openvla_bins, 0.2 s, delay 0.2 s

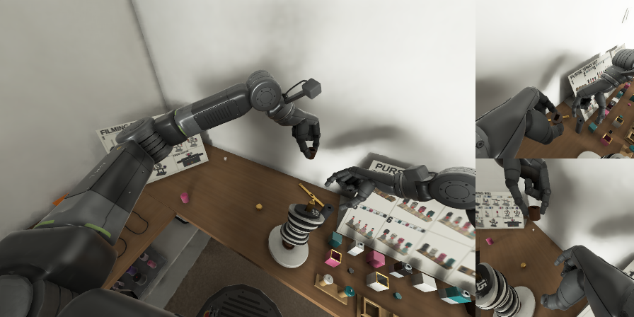R 294 106 474, -53 66 54, -12 -68 72, 43, tips 15 7 125, 15 86 125, 7 44 74, -10 40 66, -22 39 59. L 208 -23 448, 33 89 32, -77 45 -45, 10, tips 15 -30 124, 15 -64 125, 7 -45 62, -10 -42 56, -22 -42 51. Base. Head 15 42. Camera 1398, -1 -73 -69

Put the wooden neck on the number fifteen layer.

128 128 128 128 128 128 115 128 128 128 128 128 128 128 128 128 128 128 128 128 128 128 123 149 108 128 147 146 0 128 128 128 128 128 128 128 128 128 128 128 128 128 128 128 128 128 128 128 128
